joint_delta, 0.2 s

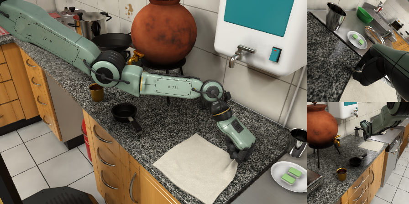R joints 47 51 36 -25 -58 44, 575 -618 19, 0 0 -100, 12 -99 0, 0, tips 20 45 147, 22 66 148, 8 52 84, -13 49 75. Torso joints 663. Camera -60 -937 679, 53 65 -55, 77 -63 0

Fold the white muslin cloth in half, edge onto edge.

R498489527503484493500t502520493i503481492m500500496r500500497
